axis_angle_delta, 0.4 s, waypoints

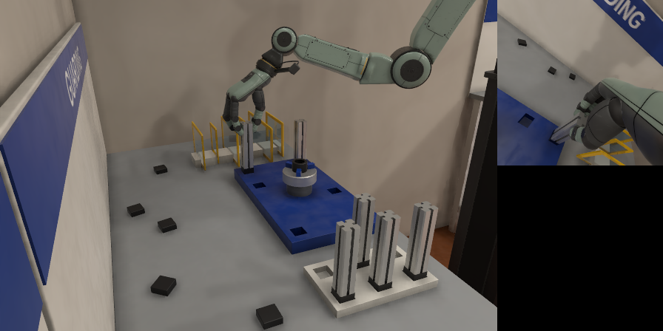R 669 -178 173, 2 -1 -100, 100 8 2, 22, tips 20 35 148, 27 75 151, 6 77 150, -16 68 146. Base. Camera 900 873 532, -20 -89 -41, -97 23 -4

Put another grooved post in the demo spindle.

position: 0.0 0.1 -0.8; rotation: -0.56 -0.81 0.18 0.1; gripper: 0.7; thumb: 0.4 3.0 -1.1; index: -0.1 -2.1 -0.7; middle: 0.0 -1.1 -0.4; ring: 0.0 0.0 0.0
base: 0.0 0.0 0.0
